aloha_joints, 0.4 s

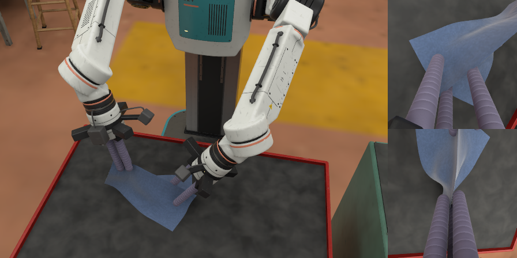R joints 130 -8 5 49 40 -81 60, 805 -63 1059, 17 27 -95, 51 80 32, 9. L joints 122 7 21 52 34 -72 -12, 816 66 999, 14 -57 -81, -53 -73 42, 38. Torso joints 654. Camera 1327 205 1766, -68 -14 -72, -20 98 0
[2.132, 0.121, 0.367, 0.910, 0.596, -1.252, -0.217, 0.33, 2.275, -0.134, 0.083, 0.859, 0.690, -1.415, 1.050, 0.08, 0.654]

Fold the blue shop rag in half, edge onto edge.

[2.130, 0.117, 0.366, 0.934, 0.591, -1.221, -0.229, 0.19, 2.275, -0.133, 0.083, 0.859, 0.690, -1.415, 1.050, 0.00, 0.654]
